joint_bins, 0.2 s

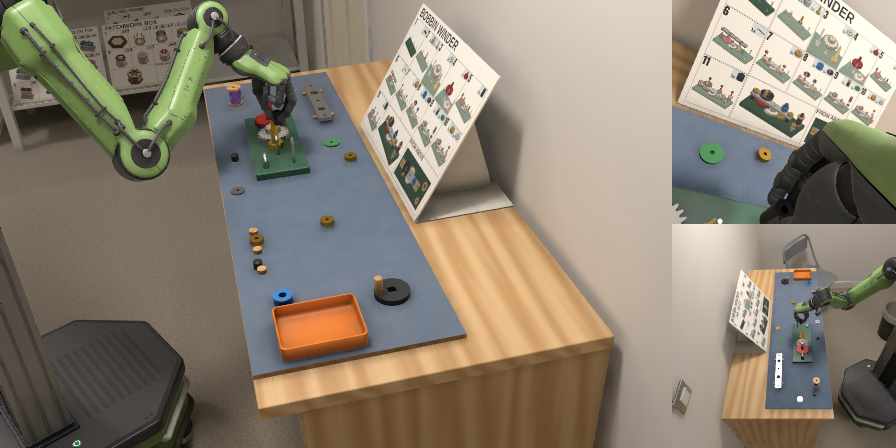R joints 14 28 124 -113 48, 469 -338 125, 1 -2 -100, 66 -75 2, 8, tips 15 35 124, 24 59 125, 7 59 126, -10 43 56. Torso joints 700. Base. Camera -294 -1529 780, 50 67 -55, 77 -63 -6

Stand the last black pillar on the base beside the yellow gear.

124 125 125 135 126 0 128 128 128 128 128 128 128 128 128 128 128 128 128 128 128 128
